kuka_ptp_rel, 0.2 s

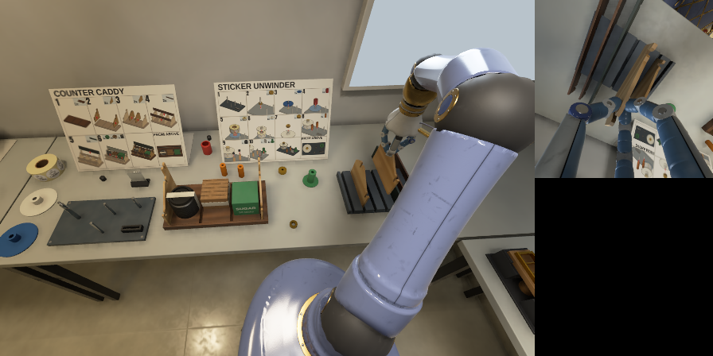R joints 37 30 13 86 -11 63 -111, 506 -252 203, 1 -6 -100, 0 100 -6, 2, tips 0 -12 146, 7 5 145, -4 4 145. Torso joints 487. Base. Camera 14 147 743, 60 -3 -80, -5 -100 0

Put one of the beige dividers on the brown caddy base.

PTP_REL {A1 -2.16, A2 -4.36, A3 0.96, A4 0.96, A5 0.74, A6 3.52, A7 2.64}
GRIP(3.7)
